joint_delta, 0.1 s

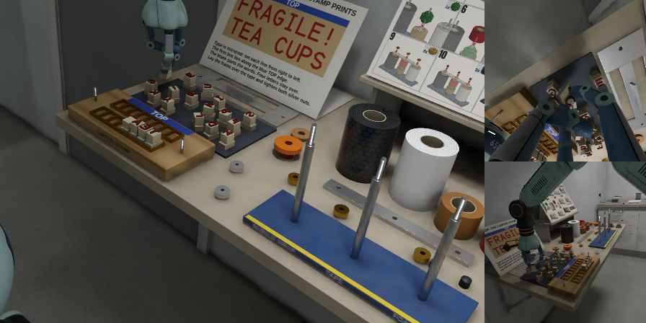R joints -14 32 85 -2 53 75, 525 137 76, 0 1 -100, 51 -86 -1, 27, tips 0 28 102, 17 9 148, -15 8 146. Torso joints 230. Base. Camera -232 -695 589, 66 50 -56, 66 -74 11

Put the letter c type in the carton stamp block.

R502476529489509360485t500500500i489498496m510500496
